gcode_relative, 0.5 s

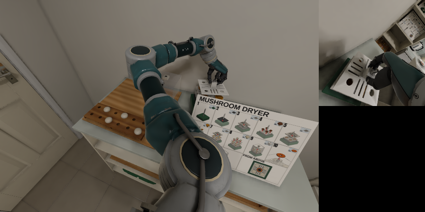R 18 -736 220, -2 3 -100, -96 -29 1, 23, tips 15 27 124, 24 65 125, 6 66 125, -10 43 56, -22 42 51. Base. Head -68 45. Camera 82 -83 613, 26 -65 -71, -93 -37 0

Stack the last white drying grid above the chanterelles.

G91 G1 X0.4 Y1.1 Z-6.9 A0.0 B0.0 C0.0 S8.3
